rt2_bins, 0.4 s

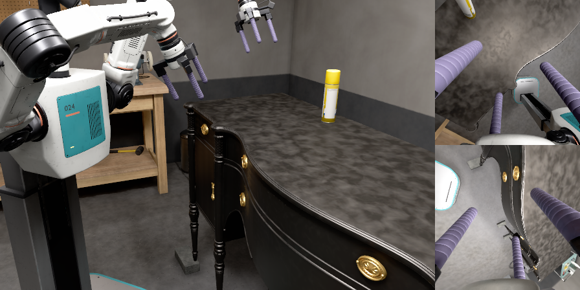R 457 140 1223, 27 34 -90, 19 90 40, 108. L 536 566 1332, 42 -17 -89, 19 -94 27, 116. Camera 990 -898 1476, -37 86 -35, 92 40 0

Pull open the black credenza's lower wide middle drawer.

0 136 152 64 166 107 105 24 155 146 97 106 94 150 0
